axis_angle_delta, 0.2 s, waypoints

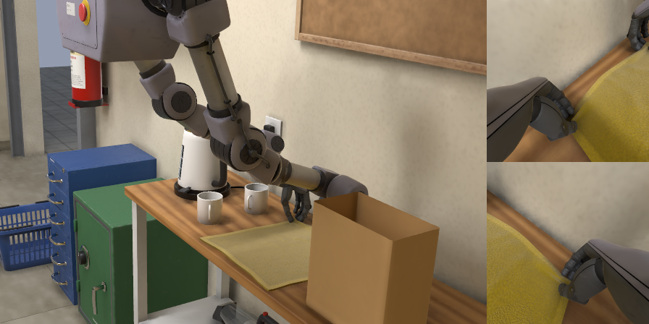R 560 -187 766, 0 7 -100, 100 7 1, 14, tips 15 31 124, 22 60 125, 5 60 126, -12 59 122, -31 60 109. L 561 92 767, -6 -21 -98, -95 31 -1, 12, tips 15 -32 124, 22 -60 126, 5 -60 125, -12 -60 122, -31 -61 109. Base. Camera -499 -1235 1453, 52 80 -30, 84 -54 4

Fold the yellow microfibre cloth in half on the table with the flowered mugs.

right position: -0.7 0.0 -0.4; rotation: 0.47 0.86 0.21 0.1; gripper: 0.7; thumb: 0.0 0.1 0.1; index: -0.1 -0.5 0.0; middle: 0.0 -0.5 0.0; ring: 0.1 -0.6 0.0; little: 0.1 -0.5 0.0
left position: -0.8 0.0 -0.4; rotation: -0.36 0.93 -0.06 0.5; gripper: 0.5; thumb: 0.0 -0.3 0.0; index: -0.1 0.6 0.0; middle: 0.0 0.5 0.0; ring: 0.0 0.5 0.0; little: 0.1 0.5 0.0
base: 0.0 0.0 0.0
